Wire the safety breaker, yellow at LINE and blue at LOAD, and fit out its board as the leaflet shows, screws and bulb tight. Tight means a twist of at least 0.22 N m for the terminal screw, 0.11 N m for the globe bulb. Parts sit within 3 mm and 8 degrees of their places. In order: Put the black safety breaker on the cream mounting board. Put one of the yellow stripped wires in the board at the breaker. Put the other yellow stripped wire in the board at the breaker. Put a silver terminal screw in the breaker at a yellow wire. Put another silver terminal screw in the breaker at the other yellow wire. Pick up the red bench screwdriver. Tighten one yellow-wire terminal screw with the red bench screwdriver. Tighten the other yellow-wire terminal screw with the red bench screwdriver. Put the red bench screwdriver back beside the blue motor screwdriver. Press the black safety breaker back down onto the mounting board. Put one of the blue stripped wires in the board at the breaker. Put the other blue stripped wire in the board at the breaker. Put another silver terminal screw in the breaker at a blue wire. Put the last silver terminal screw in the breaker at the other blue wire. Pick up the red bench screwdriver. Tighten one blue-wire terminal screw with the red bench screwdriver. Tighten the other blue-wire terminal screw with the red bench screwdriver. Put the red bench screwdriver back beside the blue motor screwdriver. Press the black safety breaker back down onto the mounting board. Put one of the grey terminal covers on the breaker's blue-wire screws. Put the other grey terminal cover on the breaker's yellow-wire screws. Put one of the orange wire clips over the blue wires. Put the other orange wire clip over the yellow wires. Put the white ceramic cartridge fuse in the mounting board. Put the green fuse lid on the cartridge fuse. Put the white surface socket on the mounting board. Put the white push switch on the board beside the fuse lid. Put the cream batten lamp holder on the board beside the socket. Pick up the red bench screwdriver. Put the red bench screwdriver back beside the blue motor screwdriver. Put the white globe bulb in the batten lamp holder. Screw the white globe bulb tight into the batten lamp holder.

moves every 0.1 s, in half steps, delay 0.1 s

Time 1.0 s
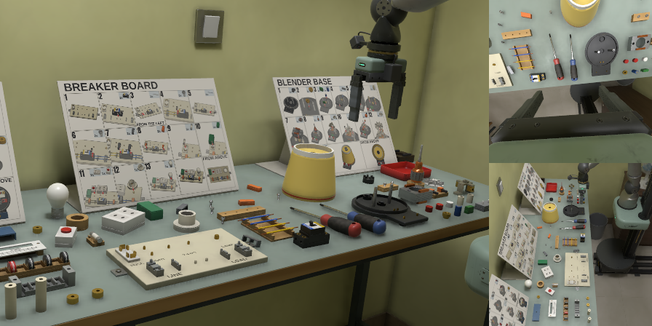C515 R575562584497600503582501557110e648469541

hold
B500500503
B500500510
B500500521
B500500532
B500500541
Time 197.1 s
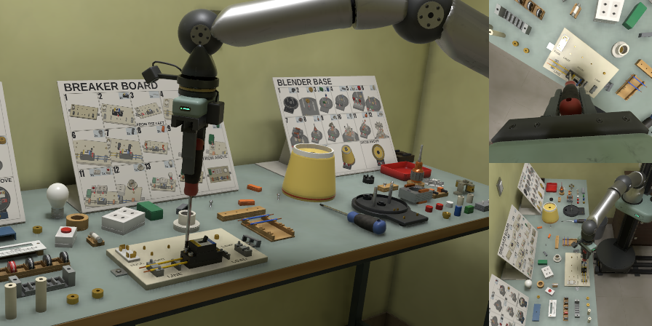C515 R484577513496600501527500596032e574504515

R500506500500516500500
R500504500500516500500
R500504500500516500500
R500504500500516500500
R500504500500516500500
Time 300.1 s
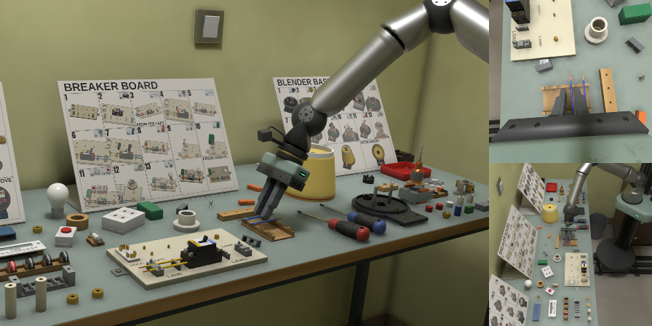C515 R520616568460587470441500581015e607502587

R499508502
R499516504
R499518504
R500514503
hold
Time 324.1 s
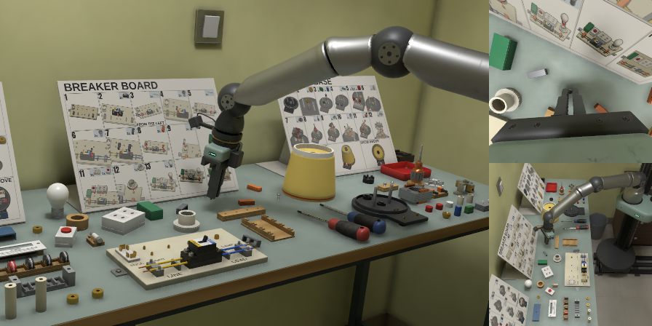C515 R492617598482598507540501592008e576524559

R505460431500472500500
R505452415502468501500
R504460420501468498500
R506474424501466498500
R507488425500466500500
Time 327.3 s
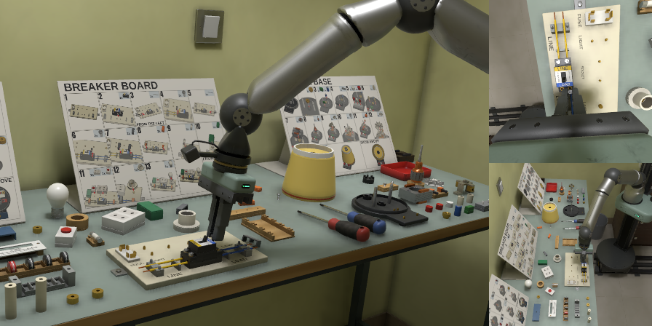C515 R496612522485598489441500581008e576501534

hold
hold
hold
hold
R500500497
hold
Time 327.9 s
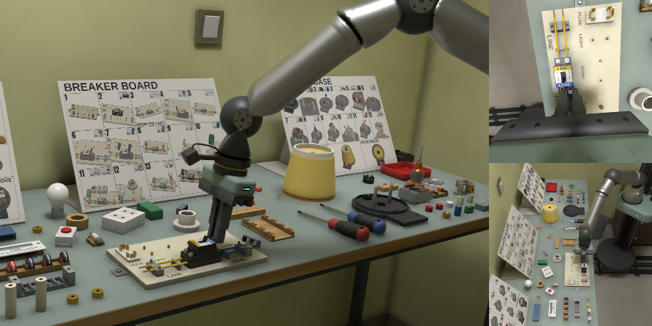C515 R497613522485598489441500581008e576501534

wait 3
R498502499
hold
R500502500
R500502500
R500504500
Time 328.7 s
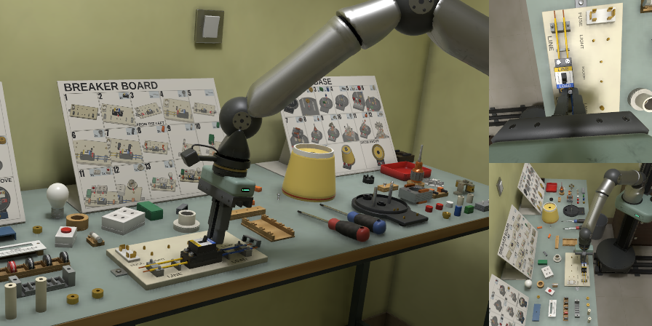C515 R496614521485598489441500581008e576502534

hold
R500502500
R500502500
R500502500
R500502500
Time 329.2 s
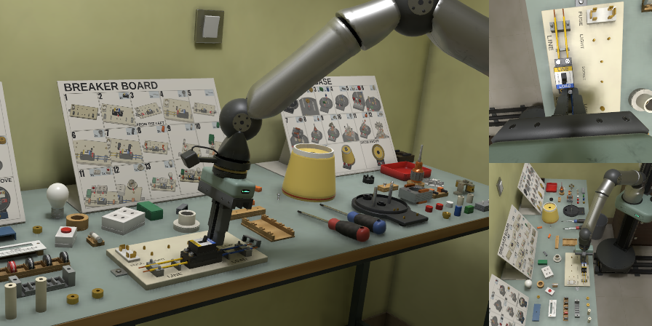C515 R496614521485598489441500581008e575502534

R500504500
hold
hold
hold
R502500501500500500506
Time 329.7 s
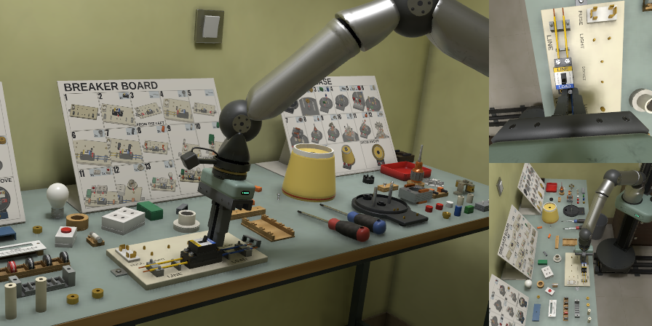C515 R496615521485598489441500581008e575503534

hold
R500500500
hold
R500498500
R500490500
R502474501500500500504
R506452505
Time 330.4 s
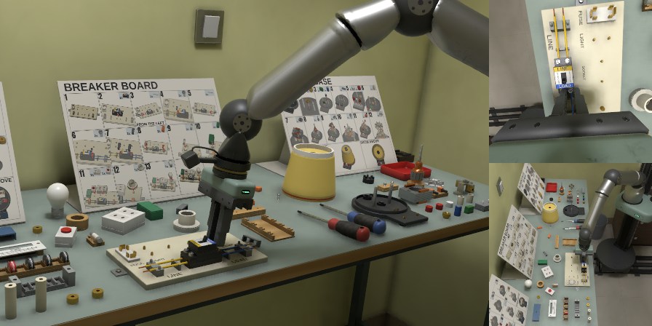C515 R497614521485598489441500581014e576502534

R508454506
R505478504
hold
R500500500
hold
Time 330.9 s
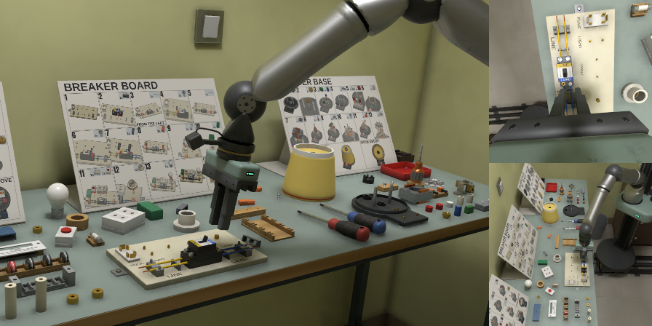C515 R498606522485598489441500581018e578496534

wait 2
R504498518500514500500
R508496536500528500500
R509494545500532500500
R509494545500532497500
R510494543500532497500
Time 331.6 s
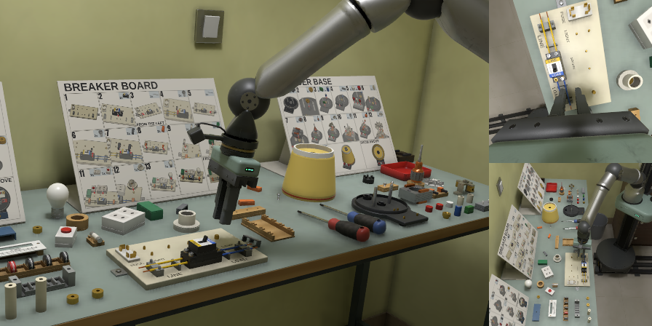C515 R499605529483598491455500589018e580494535

R509494545500532500500
R511494544500532500500
R513494545501532498500
R511492544501532498500
R511492544500532497500
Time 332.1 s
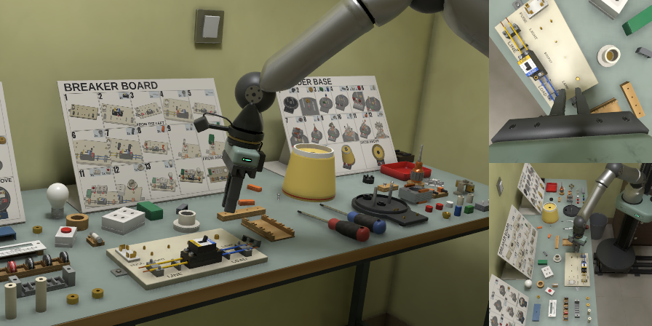C515 R502604541483598497484501599018e582492537

R511494544498532499500
R511496544500532500500
R511494544501532498500
R511494544501532498500
R510494546501532498500
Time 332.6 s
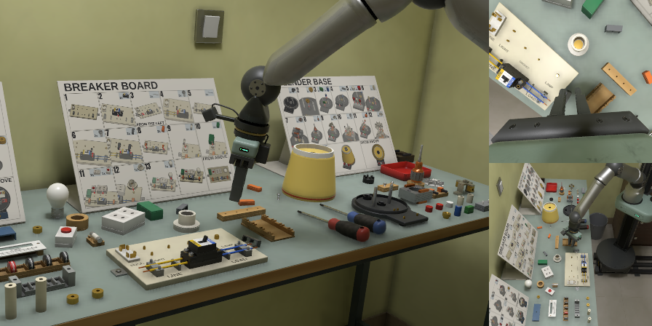C515 R505602553484599502515501599018e583490538

R510492543500532500500
R512496540500534500500
R517502541500536500500
R516506538500534500500
R516506538502534501500
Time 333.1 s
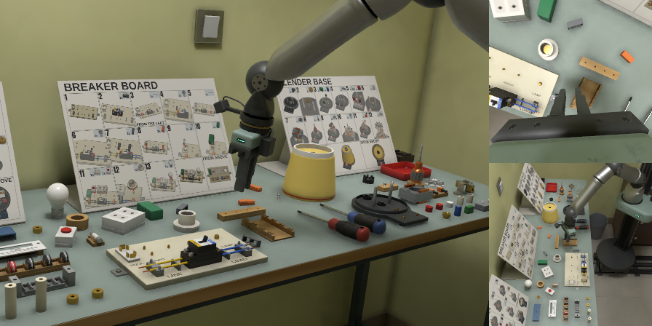C515 R508601565486599507546501589018e584489539

R515506537503536500500
R515506537500536500500
R514506538500536500500
R515504542502536501500
R515506539502534501500
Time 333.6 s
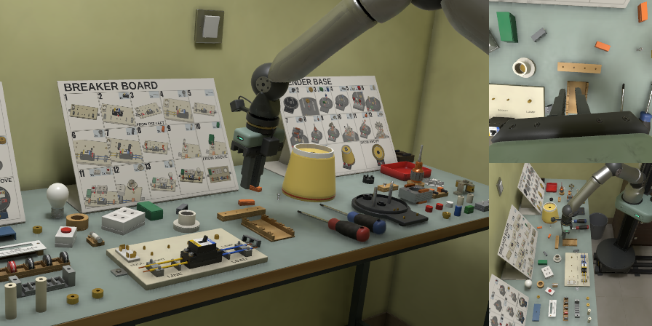C515 R512603576489599512573500568018e583491539

R516506538502534501500
R516506538502536501500
R516506538500536500500
R518508539500536500500
R518506539502534501500
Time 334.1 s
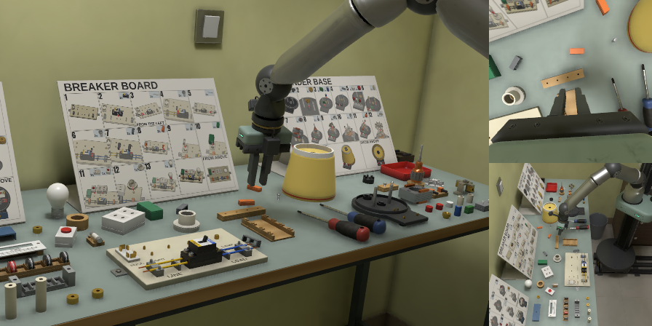C515 R516604587492598516592501539018e582493540

R515504537502534501500
R516506538501536498500
R518512542503536500500
R519514545503536500500
R520516546503536500500
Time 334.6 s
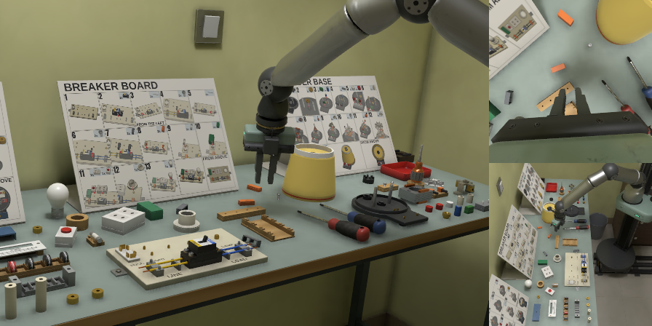C515 R521606597498598518600500509018e580497542

R520518546503534500500
R520518546503534500500
R518516549504536501500
R517518546504536498500
R517518543503532500500
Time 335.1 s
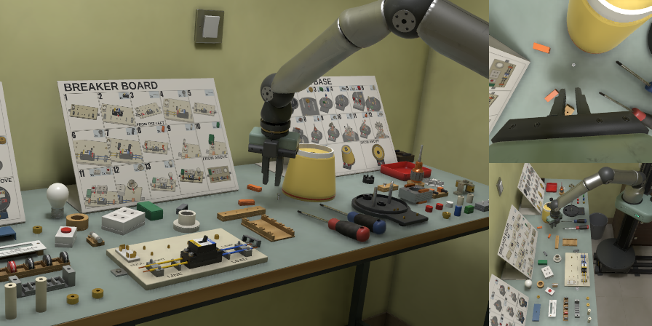C515 R527611611505598521596501472018e577505546

R516522535503520500500
R516524522
R513524515
R513522515
R508514509
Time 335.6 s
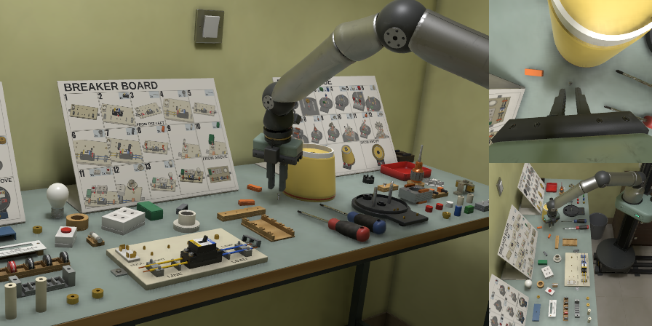C515 R531617620510597521590500457018e576511551

hold
hold
hold
R499504502500500500497
R499508504
